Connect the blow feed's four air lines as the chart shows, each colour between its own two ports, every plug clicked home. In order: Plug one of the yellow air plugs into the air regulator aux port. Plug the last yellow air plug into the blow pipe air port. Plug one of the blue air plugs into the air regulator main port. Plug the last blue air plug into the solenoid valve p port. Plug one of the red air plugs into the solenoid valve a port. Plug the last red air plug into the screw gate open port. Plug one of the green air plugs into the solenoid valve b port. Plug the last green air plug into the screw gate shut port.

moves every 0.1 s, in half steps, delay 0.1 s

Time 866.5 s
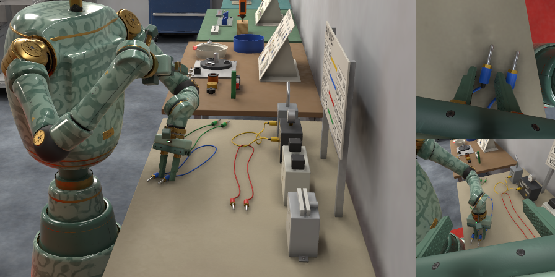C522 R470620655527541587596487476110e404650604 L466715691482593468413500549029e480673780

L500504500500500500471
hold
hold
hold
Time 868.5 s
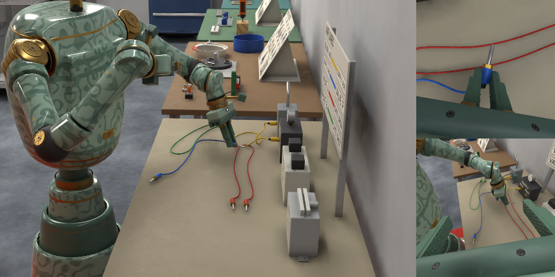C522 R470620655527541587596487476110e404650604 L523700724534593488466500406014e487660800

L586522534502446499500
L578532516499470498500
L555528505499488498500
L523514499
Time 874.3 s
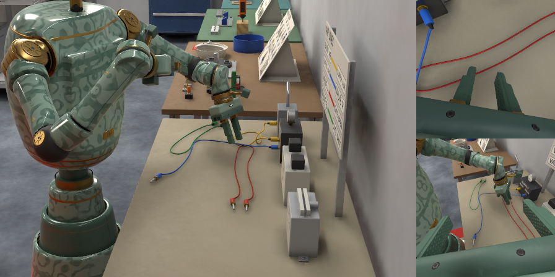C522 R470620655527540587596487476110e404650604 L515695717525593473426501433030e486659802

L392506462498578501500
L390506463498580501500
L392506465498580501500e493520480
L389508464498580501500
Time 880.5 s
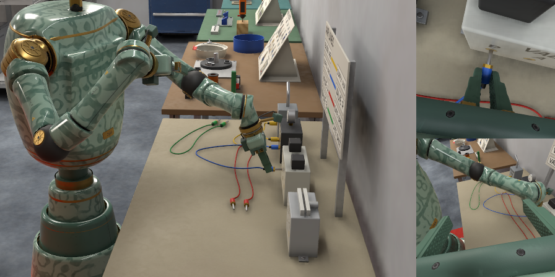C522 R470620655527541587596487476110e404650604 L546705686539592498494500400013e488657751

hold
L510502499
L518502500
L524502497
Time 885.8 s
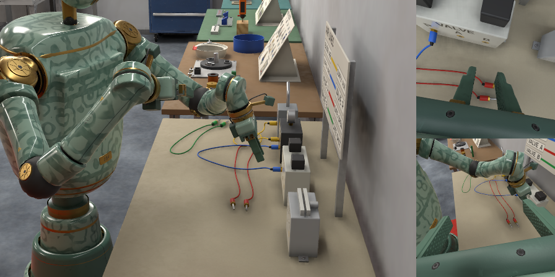C522 R475620602528540587596487476110e409650551 L536681650540592498493500400030e495662715

B522466500
B519469500
B516473500
B514478500
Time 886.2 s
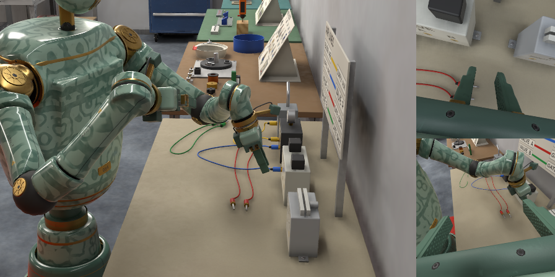C522 R477620586528540587596487476110e411650535 L538681634540592498493500400030e496662699

B511482499
B508487499
B504493500
hold
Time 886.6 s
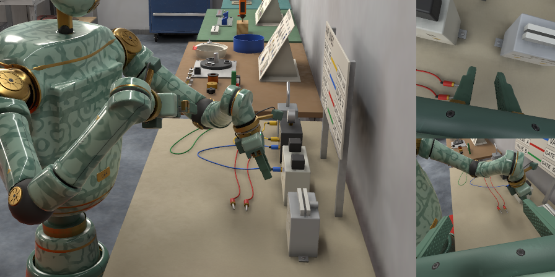C522 R477620579528540587596487476110e411650528 L538681627540592498493500400030e497662692

hold
hold
hold
hold
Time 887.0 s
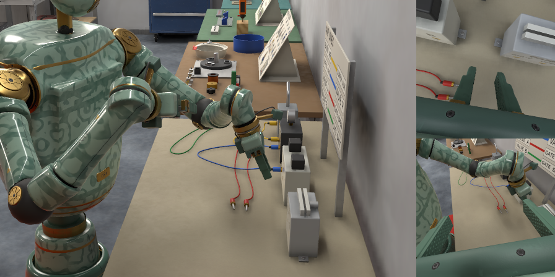C522 R477620579528540587596487476110e411650528 L538681627540592498493500400030e497662692

hold
L493512522500522500500
L486524542500546500500
L484528549500562500500
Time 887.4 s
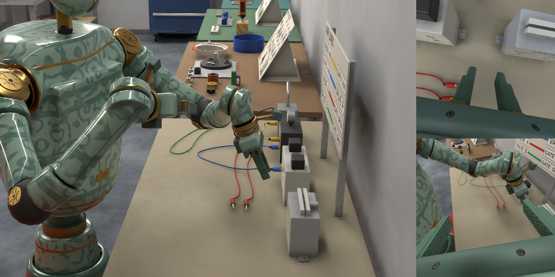C522 R477620579528540587596487476110e411650528 L536684632539592491477500403030e496665700

L483528544498572501500
L482526543498576501500
L482526543501578502500e477506576
L480528541501580502500e476504564
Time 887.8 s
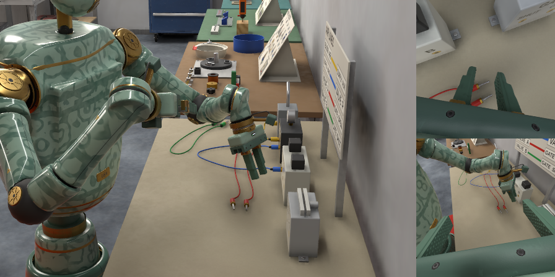C522 R477620579528540587596487476110e411650528 L532689641527592472428500431030e491667718

L480530541500580500500e479500558
L479532540500578500500e483496550
L479536540500576500500e485496537
L480546531500562500500e482504521
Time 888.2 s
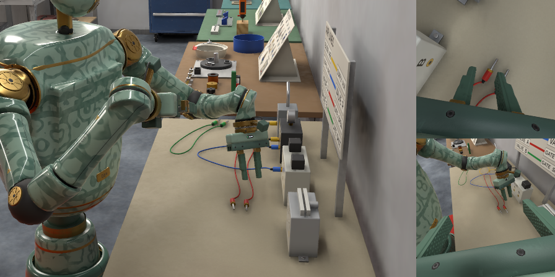C522 R477620579528540587596487476110e411650528 L528696650506592461401500483030e486667729

L483554523502546499500e482512510
L489538512502526499500
hold
hold
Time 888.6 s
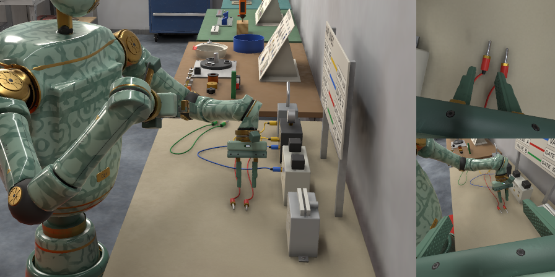C522 R477620579528541587596487476110e411650528 L526703653498592461400500505030e483669731

hold
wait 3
L502500499
hold
L500502500
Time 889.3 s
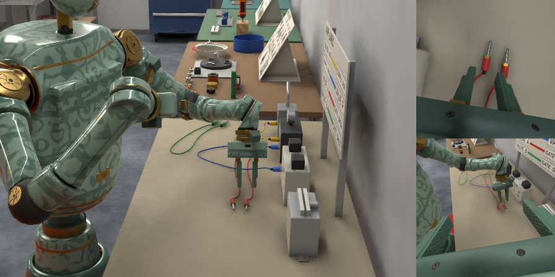C522 R477620579528540587596487476110e411650528 L526703653498592461400500505030e484669730

hold
L497506500
L498526494
L498546486
L498548486
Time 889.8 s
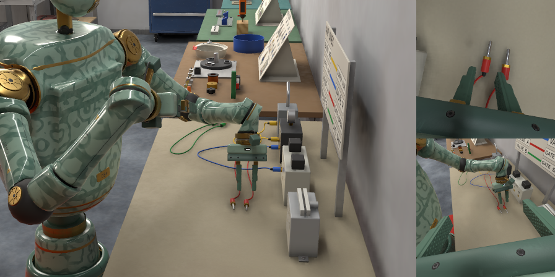C522 R477620579528541587596487476110e411650528 L526708651498592461400500505030e482671728

L497538487500500500500
L498528489
L499522493
hold
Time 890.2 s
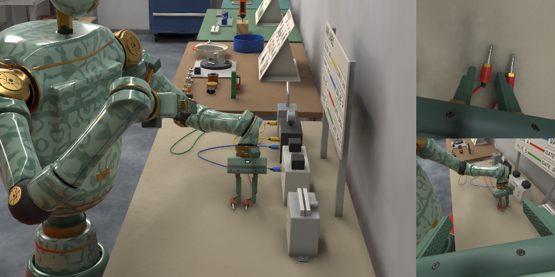C522 R477620579528541587596487476110e411650528 L526714649498592461400500505030e481674726

L499508498
hold
hold
L499508498501500502469
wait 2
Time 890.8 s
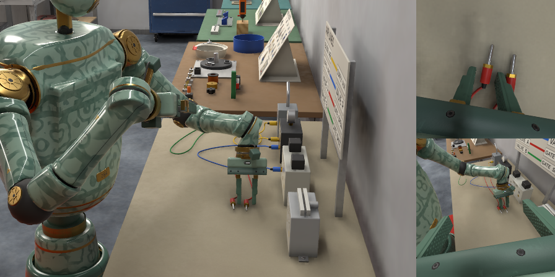C522 R477620579528541587596487476110e411650528 L526714649498592462400500505014e481673725

hold
L496492498500496500500
L497462500498488501500e507492508
L501442504500470500500e508486515
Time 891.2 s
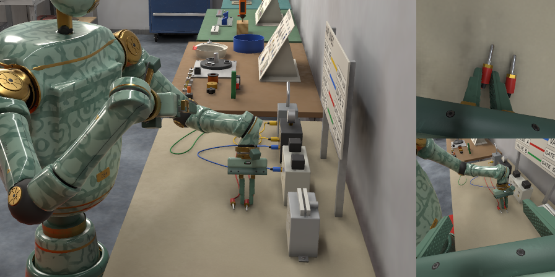C522 R477620579528541587596487476110e411650528 L526713648499592462400500502014e481673726

L502448511500448500500e503486521
L504462520500434500500e496490525
L504472529500430500500e490494525
L502480536500430500500e488496526
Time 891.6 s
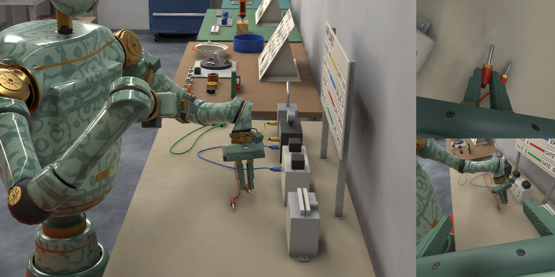C522 R477620579528540587596487476110e411650528 L526702652515592464408500462014e480671731

L499488541500428500500e487498525
L500496545500428500500e487500519
L502502548500428500500e486502512
L510508545500430500500
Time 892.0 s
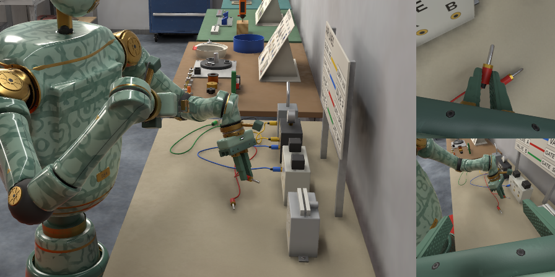C522 R477620579528540587596487476110e411650528 L526699661531592477441500419014e477671736

L519514539500428500500
L532524528501438502500
L546532513501458502500
L539528505500476500500
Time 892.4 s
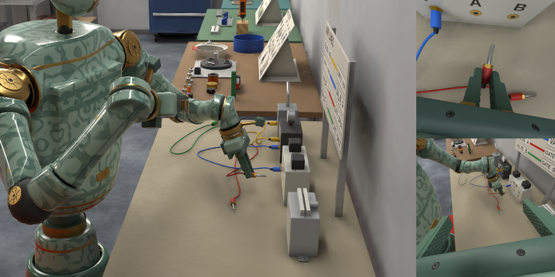C522 R477620579528541587596487476110e411650528 L532703668538592494486500401014e477674731

L518512503
L503502500
hold
L499502498500500500500
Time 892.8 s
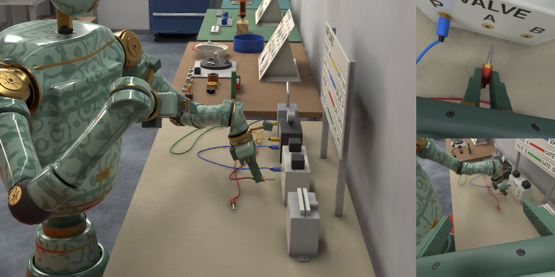C522 R477620579528541587596487476110e411650528 L536705669538592497493499400014e477674730

hold
hold
L513502512499498498500
L528502523500498497500
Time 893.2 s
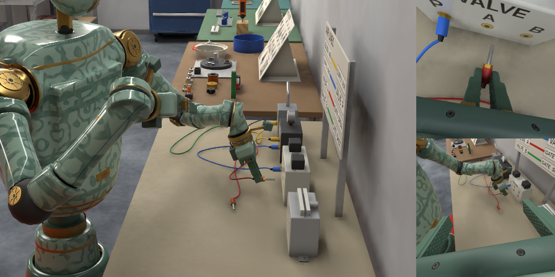C522 R477620579528540587596487476110e411650528 L536705669538592497493499400014e478674730

L529504517
L521502506
L514500498
L513500497
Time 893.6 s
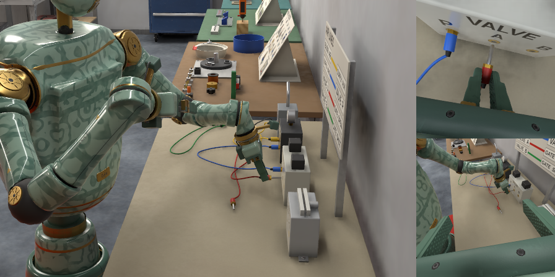C522 R477620579528541587596487476110e411650528 L542705672539592497494500400014e479672730

L513502499
L511502501
L506502500
hold
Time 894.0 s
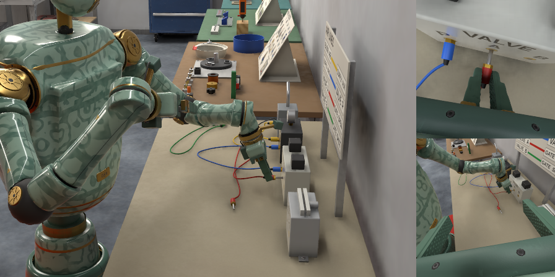C522 R477620579528541587596487476110e411650528 L544705671539592497494500400014e480672729

L500502500
hold
L503502500
L510502499
L520502498
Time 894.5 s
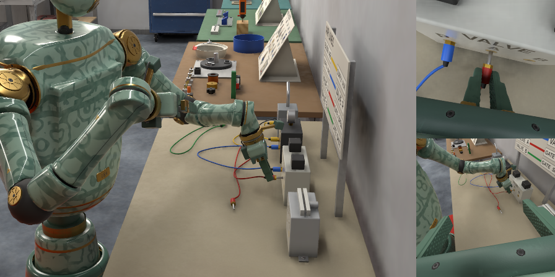C522 R477620579528540587596487476110e411650528 L545705671539592497494500400014e481672729

L526502499
L526502499
hold
hold
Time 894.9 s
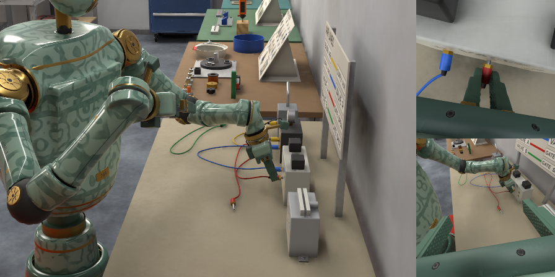C522 R477620579528540587596487476110e411650528 L549705671539592497494500400014e482671727

L508504501
hold
L508502501
L516502500
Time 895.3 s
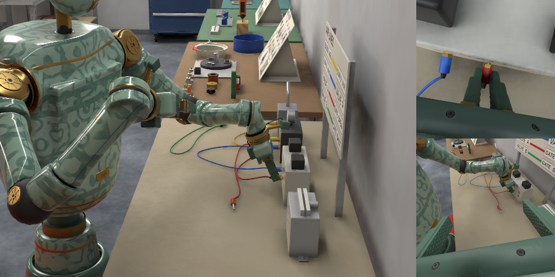C522 R477620579528540587596487476110e411650528 L549705671539592497493500400014e482671727

L523502499
L520504498
hold
hold
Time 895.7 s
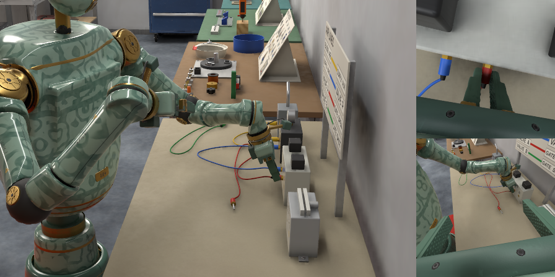C522 R476620579528540587596486476110e411650528 L550705671538592498493500400013e483671726

L508504501
L498504501
L497502500
L497502500499500498500
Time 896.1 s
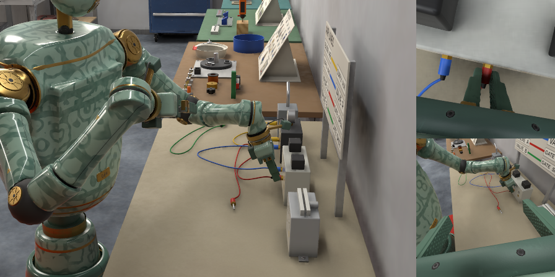C522 R477620579528541587596487476110e411650528 L550705671539592497494500400013e483671727

hold
hold
L500502500500500500517
L500498500
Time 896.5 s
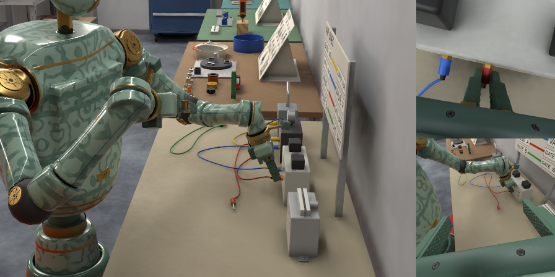C522 R477620579528541587596487476110e411650528 L550705671539592497494500400019e482671727

L487474501
L472452498500504500500
L457456490500528500500
L449472481500552500500
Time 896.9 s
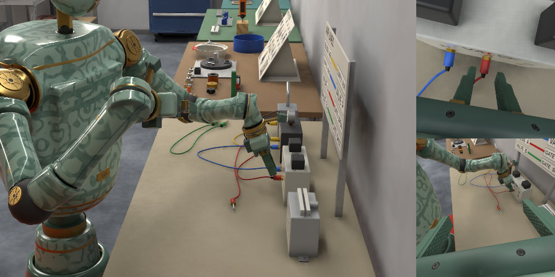C522 R477620579528540587596487476110e411650528 L544697670539592493485499401030e482670730

L449486478501566502500e488490535
L452496478501572502500e487492530
L452504478500572503500e488492529
L452506478500572503500e491492524
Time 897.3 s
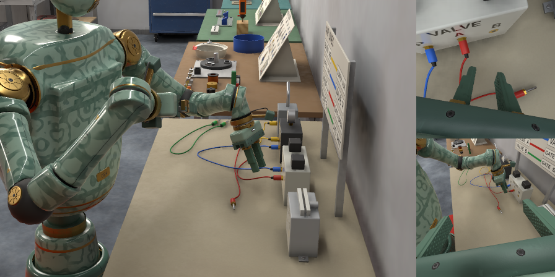C522 R477620579528540587596487476110e411650528 L533696665530592476438500422030e480668737

L452506478500572500500e493494517
L452510478500570500500e497496508
L453514477501572502500e501498502
L456518477501570502500e503502495
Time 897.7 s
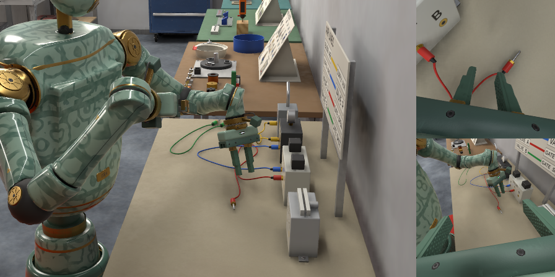C522 R477620579528540587596487476110e411650528 L523697660513592464406500466030e478668739

L462530478500556500500e498512486
L469538477500540500500e494518481
L483526483500522500500
hold
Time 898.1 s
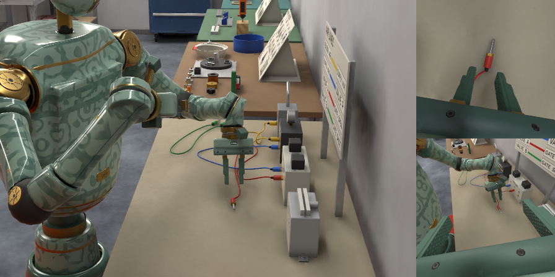C522 R477620579528541587596487476110e411650528 L516703655501592462400500498030e478671736

hold
L500502503
L500506500
L498526491500498500500
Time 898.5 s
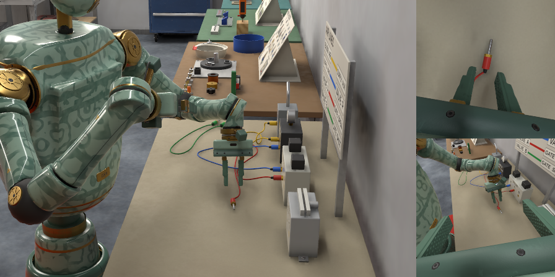C522 R477620579528541587596487476110e411650528 L516704655501592462400500498030e477671736

L495546483
L497548481500498500500
L498538486
L499528490
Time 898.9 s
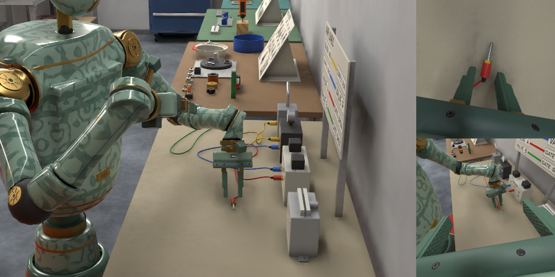C522 R477620579528541587596487476110e411650528 L516712652501592462400500497030e475675732

L499522493500500500500
L499512496
hold
hold
L499508498500500500469
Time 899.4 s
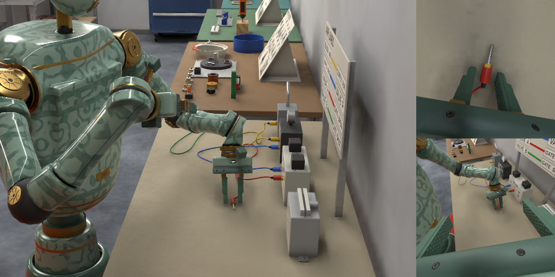C522 R477620579528541587596487476110e411650528 L516714651501592462400500497031e474676731

hold
hold
hold
L500490497e503500497
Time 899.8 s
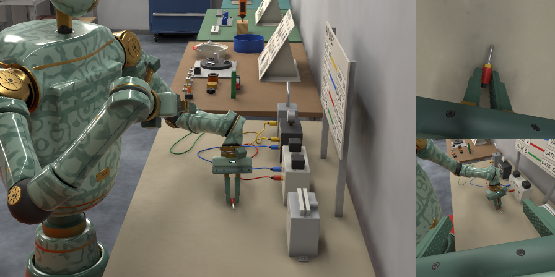C522 R477620579528541587596487476110e411650528 L516714651501592462400500497014e474676731

L500458494500496500500e517490498
L504436478500484500500e530484489
L505438451500466500500e536490463
L504454425498452501500e531502433
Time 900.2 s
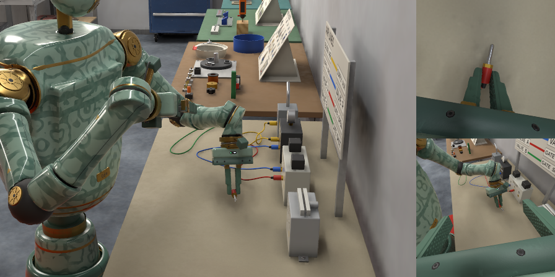C522 R477620579528541587596487476110e411650528 L517703645507592463401500483013e479674726

L506474410498442501500e523512411
L508490406500436500500e513516396
L506498404499434498500e502516387
L505500405499432498500
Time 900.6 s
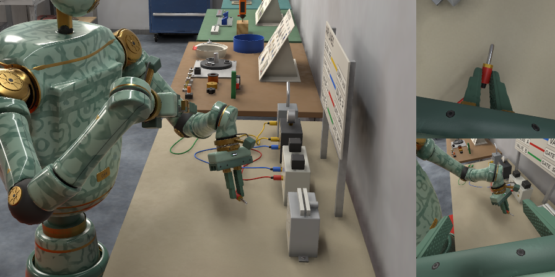C522 R477620579528541587596487476110e411650528 L518699625522593469420499440013e483677704

L503500407500434500500
L505502405500434500500
L505502405500432497500
L510506409500436497500
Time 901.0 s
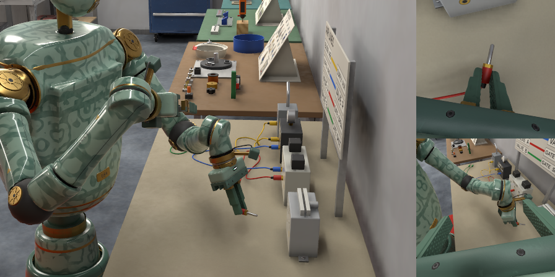C522 R477620579528541587596487476110e411650528 L520699604534593485460500408013e480675677

L520514411499442498500
L534524430499456498500
L548534461499476498500
L545530485497490500500
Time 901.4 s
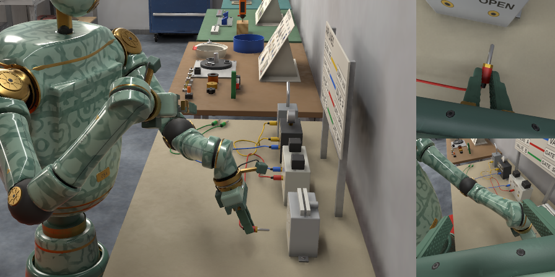C522 R477620579528541587596487476110e411650528 L528704589538592498492501400013e480663657

L523516496
hold
hold
hold
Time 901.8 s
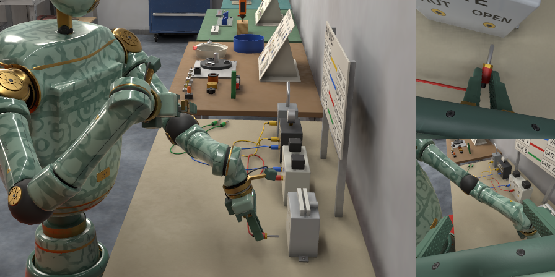C522 R477620579528540587596487476110e411650528 L531705588538592497493499400013e481661657

hold
hold
L500504503
hold
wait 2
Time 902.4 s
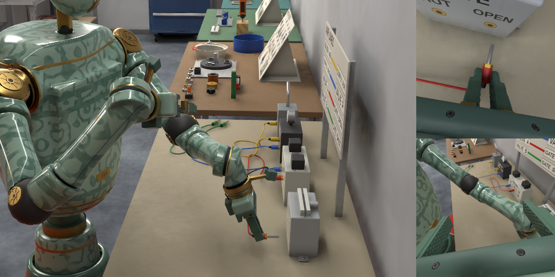C522 R477620579528540587596487476110e411650528 L531706589538592497493499400013e481661657

L515498508500498500500
L530496516
L529498512
L521500503
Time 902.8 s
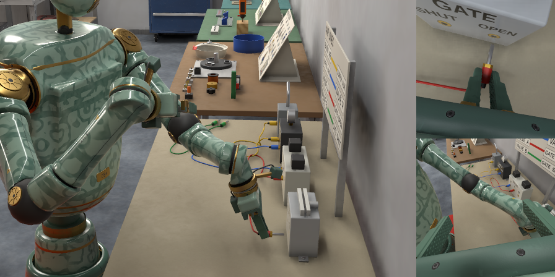C522 R477620579528541587596487476110e411650528 L536705591538593497494499400013e483660658

L516500500
L511502498
L513502499
L514502501
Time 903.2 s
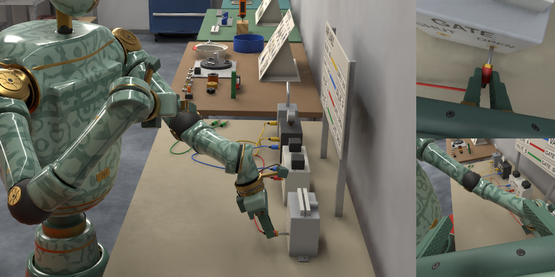C522 R477620579528540587596487476110e411650528 L539705591538592497494500400014e484657656

hold
hold
hold
L511502501
L521502500
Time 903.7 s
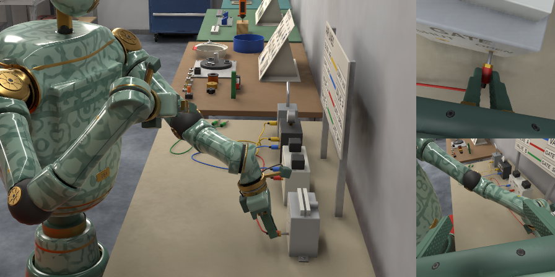C522 R477620579528540587596487476110e411650528 L540705590538592497494499400014e485656656

L526504499
L524504500
L523504501
hold
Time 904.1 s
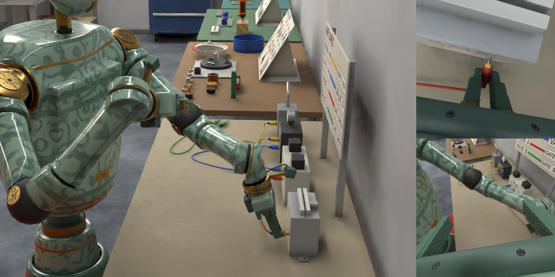C522 R476620579528540587596486476110e411650528 L543705590537593497494499400013e486652654

hold
hold
L517504501
L524504500
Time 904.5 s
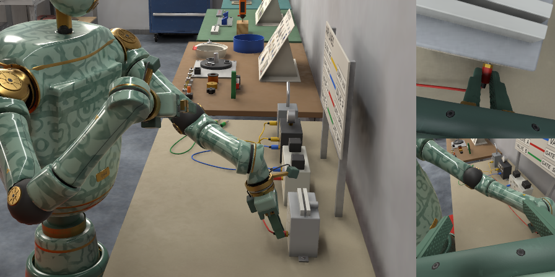C522 R477620579528540587596487476110e411650528 L544705590538593497494499400013e486651653

L521504500
hold
hold
hold
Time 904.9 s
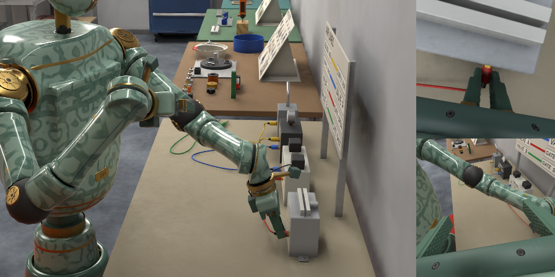C522 R476620579528540587596486476110e411650528 L545705590537593498494500400014e486650652

L510504502
L500504503
L497502503
hold
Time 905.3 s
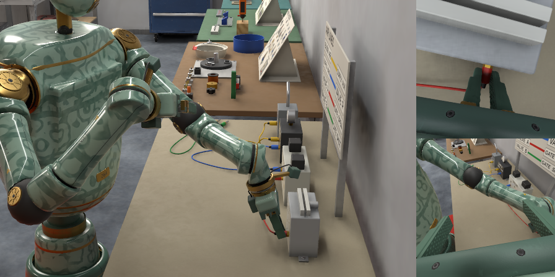C522 R478620579528540587596487476110e411650528 L545705590538593497494499400013e486653654

hold
hold
L500502503500498500517
L500498503
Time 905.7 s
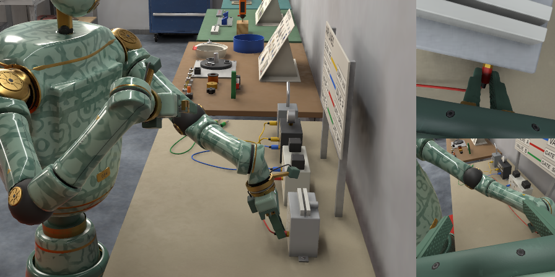C522 R477620579528540587596487476110e411650528 L545705590538592497494499400013e486653654

L490474504
L476448505e503516519
L460438521e499534530
L449438539e486548533
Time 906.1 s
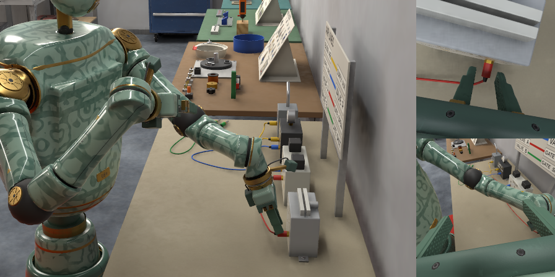C522 R477620579528540587596487476110e411650528 L541697591538592497494499400030e486657658

L447446555
L445452559
L449460558
L458468550
